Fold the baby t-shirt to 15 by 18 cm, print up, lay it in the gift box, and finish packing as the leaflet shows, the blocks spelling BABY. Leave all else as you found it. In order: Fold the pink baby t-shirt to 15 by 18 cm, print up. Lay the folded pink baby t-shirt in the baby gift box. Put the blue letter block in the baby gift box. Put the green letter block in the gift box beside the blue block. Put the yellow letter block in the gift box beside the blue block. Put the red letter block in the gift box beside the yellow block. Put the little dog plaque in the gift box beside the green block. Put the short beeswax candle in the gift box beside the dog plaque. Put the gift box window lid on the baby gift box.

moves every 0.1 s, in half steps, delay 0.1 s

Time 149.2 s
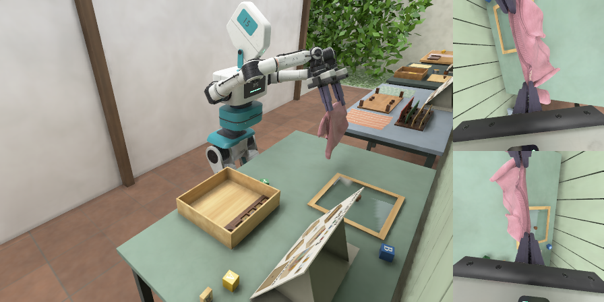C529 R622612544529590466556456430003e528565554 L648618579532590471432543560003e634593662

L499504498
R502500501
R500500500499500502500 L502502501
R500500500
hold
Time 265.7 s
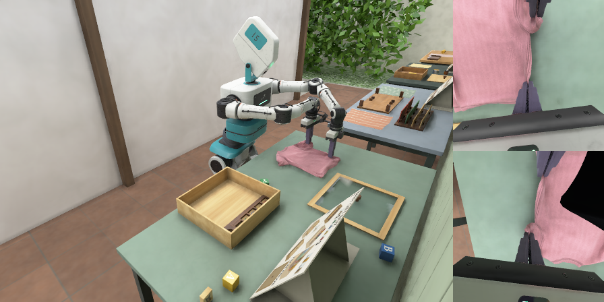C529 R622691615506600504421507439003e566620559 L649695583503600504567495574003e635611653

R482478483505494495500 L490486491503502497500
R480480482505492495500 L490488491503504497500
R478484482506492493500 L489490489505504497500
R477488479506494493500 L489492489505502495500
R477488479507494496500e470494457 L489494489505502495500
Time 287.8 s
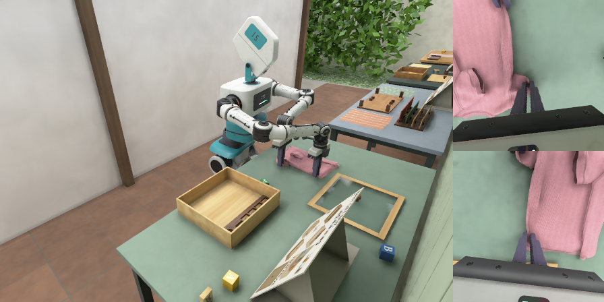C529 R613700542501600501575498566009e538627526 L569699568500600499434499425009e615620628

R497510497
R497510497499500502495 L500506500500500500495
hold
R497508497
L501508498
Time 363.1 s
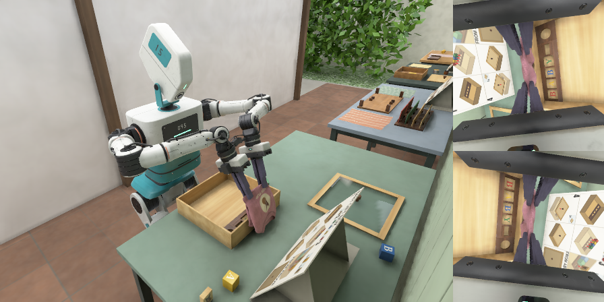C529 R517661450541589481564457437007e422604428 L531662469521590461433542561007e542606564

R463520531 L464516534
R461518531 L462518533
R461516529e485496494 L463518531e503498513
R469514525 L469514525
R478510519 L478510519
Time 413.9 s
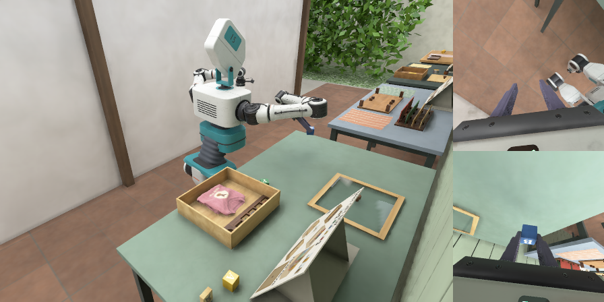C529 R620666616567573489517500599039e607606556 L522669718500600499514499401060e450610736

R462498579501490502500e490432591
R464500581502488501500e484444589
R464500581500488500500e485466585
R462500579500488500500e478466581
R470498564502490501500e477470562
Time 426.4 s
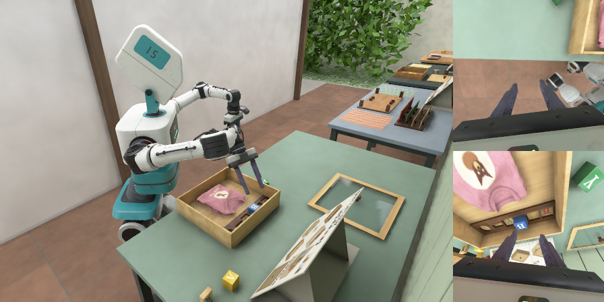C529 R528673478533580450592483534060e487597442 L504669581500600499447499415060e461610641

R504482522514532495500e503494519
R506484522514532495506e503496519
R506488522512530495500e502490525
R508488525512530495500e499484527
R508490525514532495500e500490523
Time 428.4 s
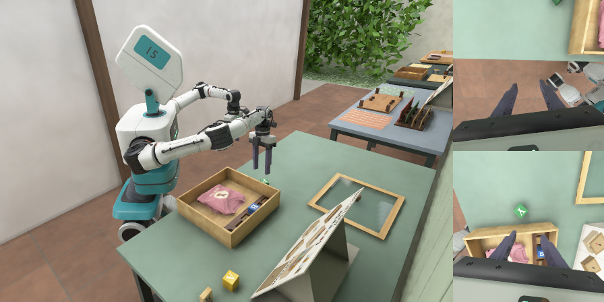C529 R538669507500599485553487417066e491600459 L504669581500600499447499415060e461610641

R514508533516530496500
R511512530515530498500
R509518527516532496500
R510522523514532495500
R508530515509532498500
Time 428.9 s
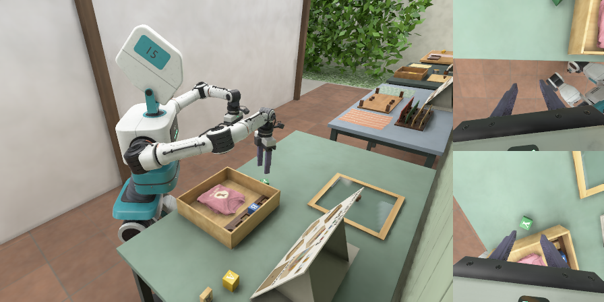C529 R541674515501600499522499402066e492604459 L504669581500600499447499415060e461610641

R508538510502532499500
R506540508500526500500
R505534505500518500500
R503520503501510498500
hold
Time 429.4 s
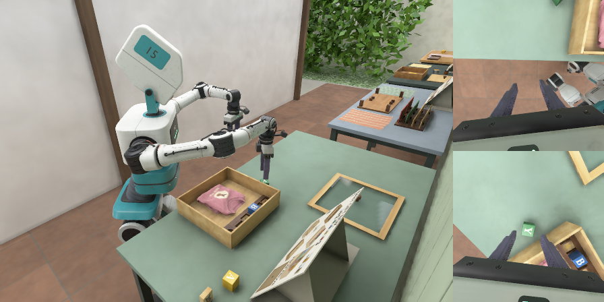C529 R542682516501600500504500400066e493608460 L504669581500600499447499415060e461610641

R500500500500500500500
hold
hold
R500506500500500500490
R502514501
R504522501
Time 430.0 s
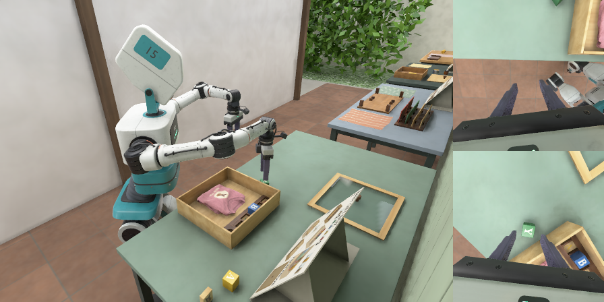C529 R542684516501600500504500400065e493609460 L504669581500600499447499415060e461610641

R504528499500502500487
R502532499
R500532500
R500532500
R502532501
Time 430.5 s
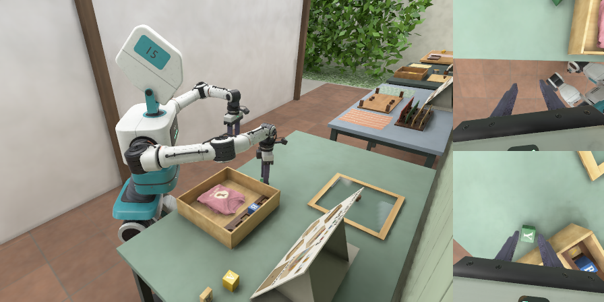C529 R543692516501600500503499400052e494614461 L504669581500600499447499415060e461610641

R502524501
R500516500
R500508500
hold
hold
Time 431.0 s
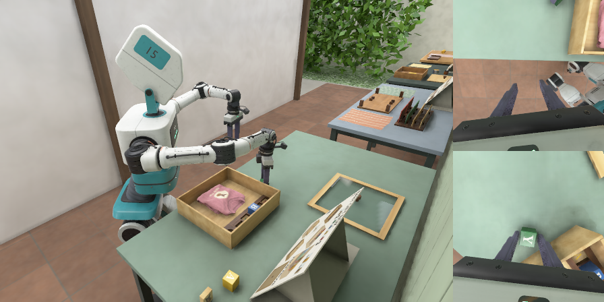C529 R543696516501600500503500400052e494616461 L504669581500600499447499415060e461610641

R500500500500500500460
R500500500500500500460
R500500500500500500460
hold
R500500500500500500461
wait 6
R500484500
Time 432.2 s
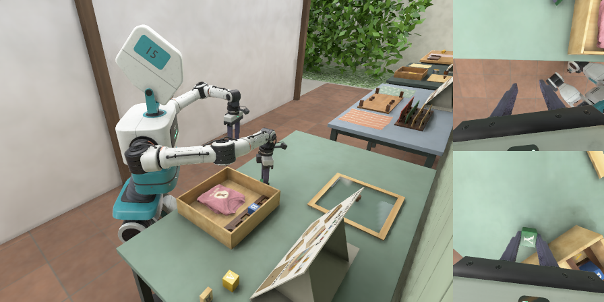C529 R543696516501600500503499400039e494616461 L504669581500600499447499415060e461610641

R500466500
R500448500
R500436500e496464501
R500428500e494460500
R499430498e494464500
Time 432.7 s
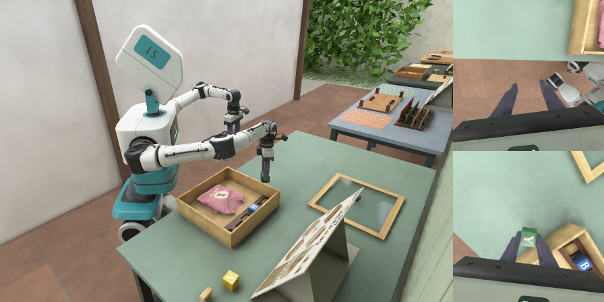C529 R543681516502600500503500400039e493609461 L504669581500600499447499415060e461610641

R494440490500498500500e496470493
R491450481500494500500e495474480
R485466465500486500500e493480457
R477482448501478502500e492486438
R473490437501476502500e488490428
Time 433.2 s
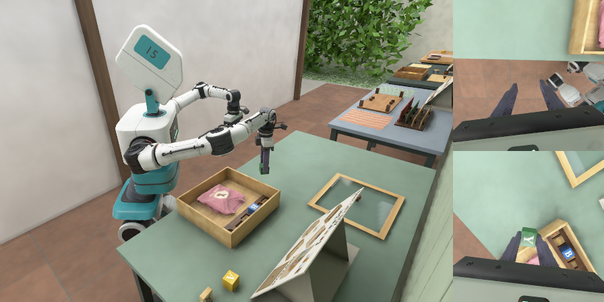C529 R540670509502600500513500401039e491602451 L504669581500600499447499415060e461610641

R474494435499474502500
R474496435498474501500
R474496433499476502500
R474498433500474500500
R474500433500474500500
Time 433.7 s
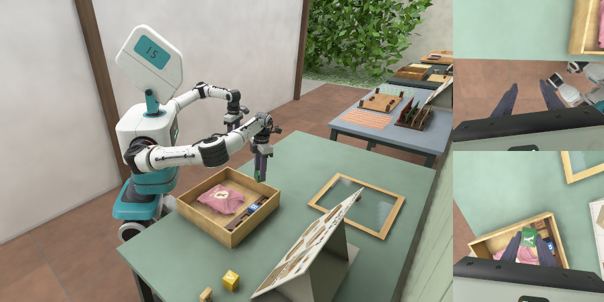C529 R533668490502600501537500407039e485602431 L504669581500600499447499415060e461610641

R474502435499474502500e470500440
R472506436499476502500
R469512438500476500500
R469516438498474499500
R471518438498474501500
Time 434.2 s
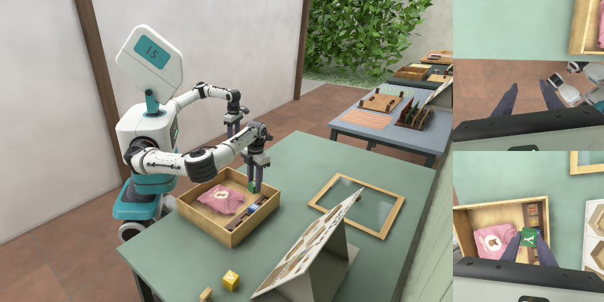C529 R525671473502600501559500419039e476604414 L504669581500600499447499415060e461610641

R470520442499476502500
R472528449499476502500
R477536456500480500500
R484548473500488500500e479512478
R489556487e494514492
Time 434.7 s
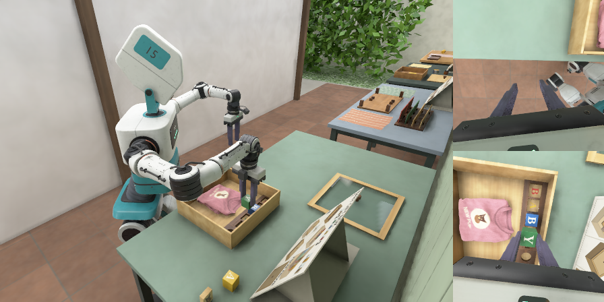C529 R518680461501600502574500433039e467609403 L504669581500600499447499415060e461610641

R493550496
R497536497
R498518499
R500504500
R500500500
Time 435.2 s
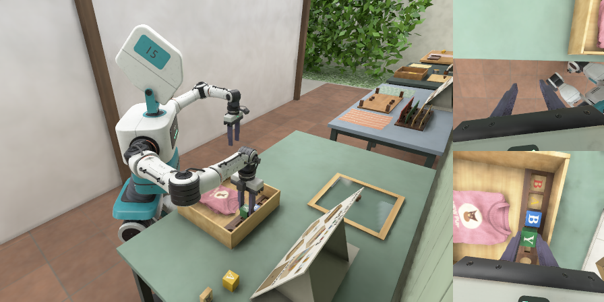C529 R517688460501600501574500433039e467612403 L504669581500600499447499415060e461610641

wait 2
R502502499
R503504495
R503504495
R503504495
R503504497
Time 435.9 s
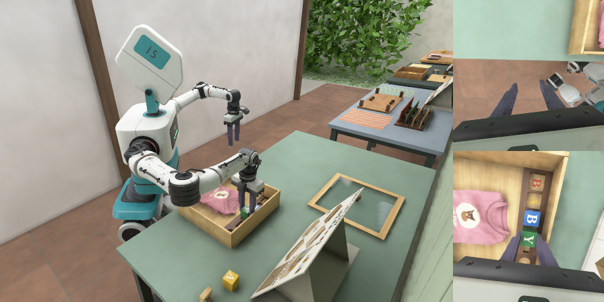C529 R518689459501600501574500433039e467613402 L504669581500600499447499415060e461610641

R502504499
R502504499
R501506498
R500506500
R500506500
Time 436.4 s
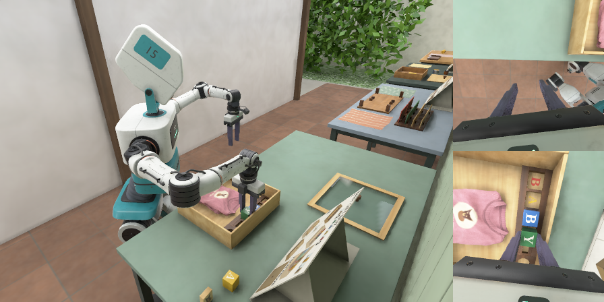C529 R518691458501600501574500433039e467613402 L504669581500600499447499415060e461610641

R500506500
R501506498
R501506498
R501508498
R500500500
hold
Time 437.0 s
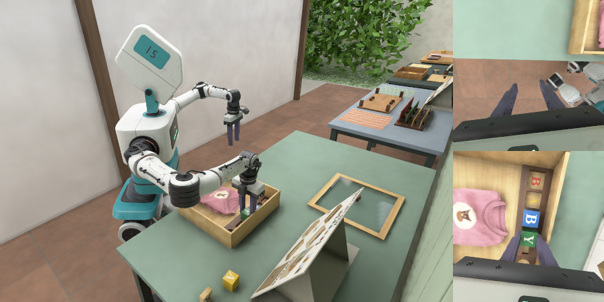C529 R518692459501600501574500433039e467614402 L504669581500600499447499415060e461610641

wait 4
R501500498
hold
R500502500
R500504500
hold
R499504502
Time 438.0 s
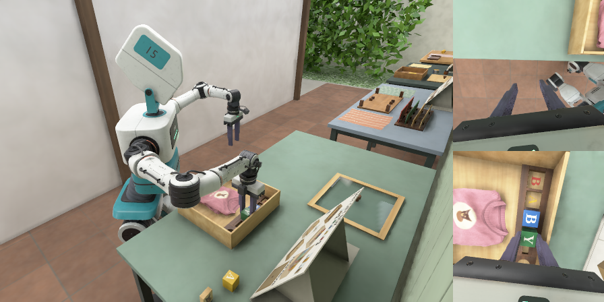C529 R518692458501600501574500433039e467614402 L504669581500600499447499415060e461610641

R499502502
hold
R500500500
R500502500
hold
R498502499
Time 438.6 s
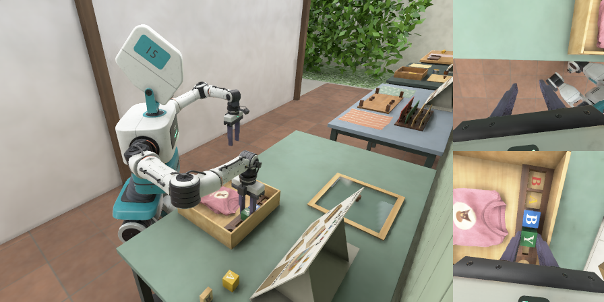C529 R518692459501600501574500433039e467614402 L504669581500600499447499415060e461610641

R500502500
R500504500
hold
R499502502
R499502502
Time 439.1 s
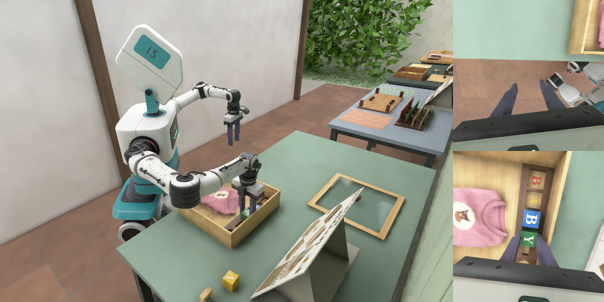C529 R518693459501600501574500433039e467615402 L504669581500600499447499415060e461610641

R500502500
R500502500
R500504500
hold
R500502500
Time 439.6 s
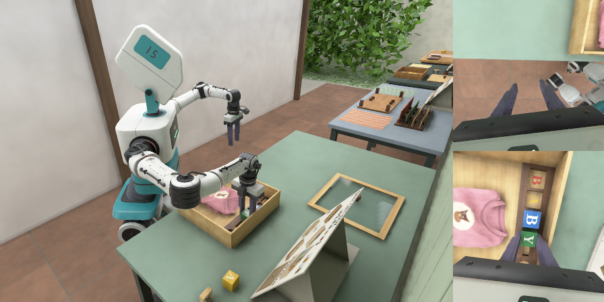C529 R518694459501600501574500433039e467615403 L504669581500600499447499415060e461610641

hold
hold
R500502500500500500514
R500502500500500500507
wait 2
R503502497
hold
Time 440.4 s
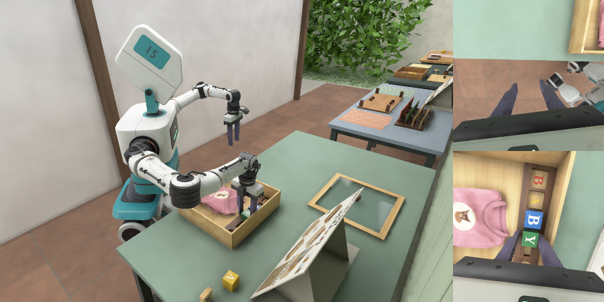C529 R518694459501600501574500433046e467615403 L504669581500600499447499415060e461610641

hold
hold
R500484500
R500464500
R498444499
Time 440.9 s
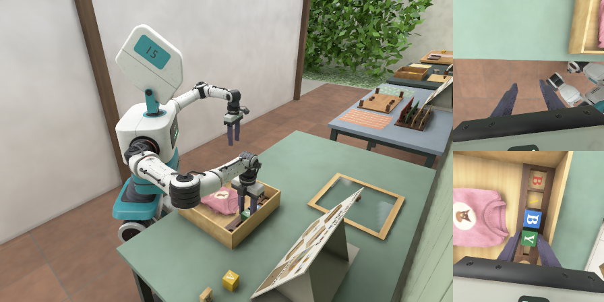C529 R518690459501600501574500433046e467614402 L504669581500600499447499415060e461610641

R495434495
R489436478
R483444462499500502516
R478456451
R476470442500498500500
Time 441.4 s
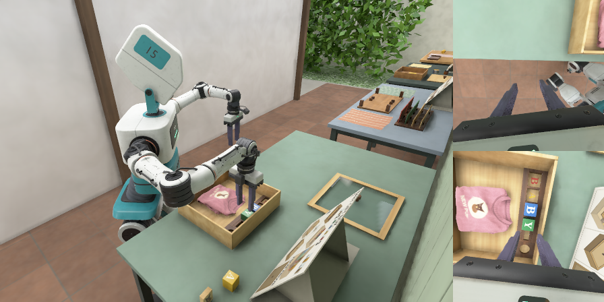C529 R514674451501600501574500433046e460610398 L504669581500600499447499415060e461610641

R480484435500496500500e449502468
R484496429499494502500e453504473
R485500426498494501500
R483502425498496499500
R484500427500496500500
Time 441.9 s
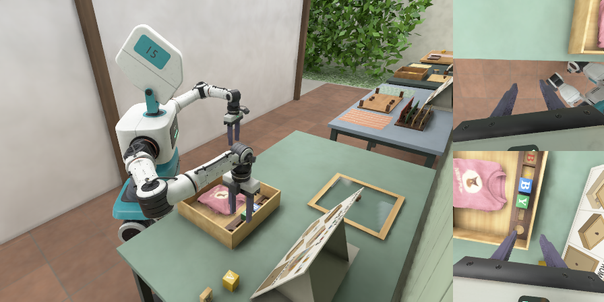C529 R509672431501600501577500436062e445613389 L504669581500600499447499415060e461609641

R485500426500494500500
R483500425498494499500
R483498425498494499500
R483498425498494501500
R482502427498494501500
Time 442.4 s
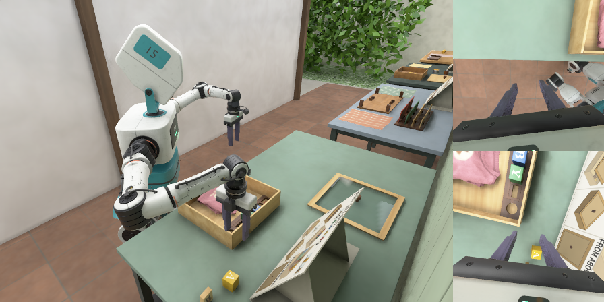C529 R504672411501600501581500441062e433617385 L504669581500600499447499415060e461610641

R484508429
R488514430500496500500
R490530435
R492542444
R495540455
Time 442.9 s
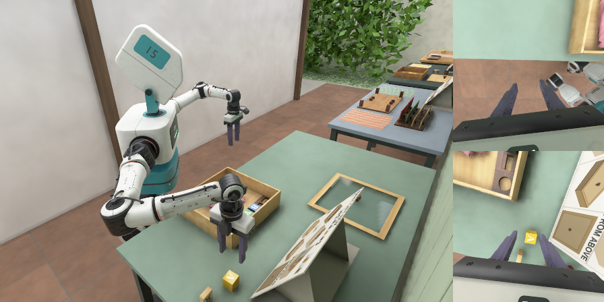C529 R501678392501600502582500443062e425620384 L504669581500600499447499415060e461610641

R498528470
R498514485
R499504496
hold
hold
R501506498498502499494
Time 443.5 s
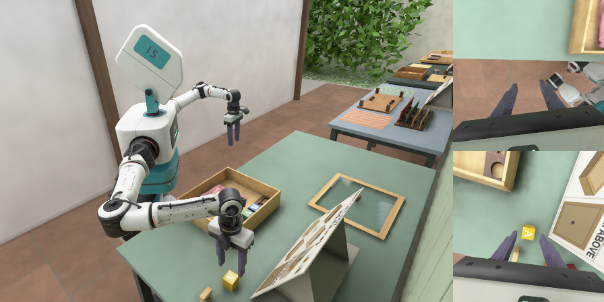C529 R500682388501600501582500443062e424620384 L504669581500600499447499415060e461609641

R499514496
R499522496
R500526494500502500490
R498528493
R497532495
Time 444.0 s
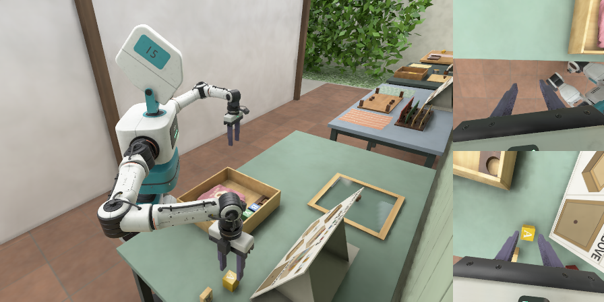C529 R500688387501600500581499442052e423621384 L504669581500600499447499415060e461609641

R499534498
R500532500
R499524502
R499514502
R500508500
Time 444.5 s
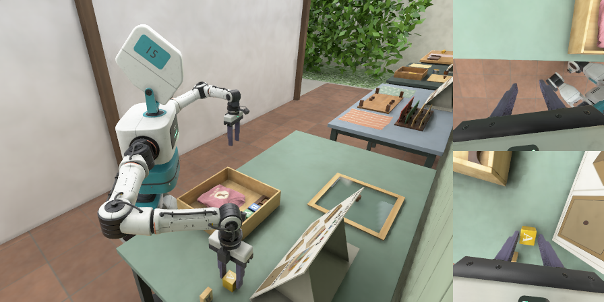C529 R500696387501600500581499442052e423621384 L504669581500600499447499415060e461609641

hold
hold
R500498500500500500460
R500498500500500500460
R500500500500500500460
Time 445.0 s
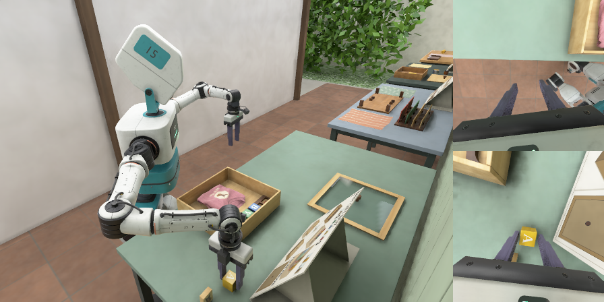C529 R500696387501600500581499442039e423621384 L504669581500600499447499415060e461609641

R500500500500500500460
R500500500500502500490
R500500500500502500490
R500500500500500500490
hold
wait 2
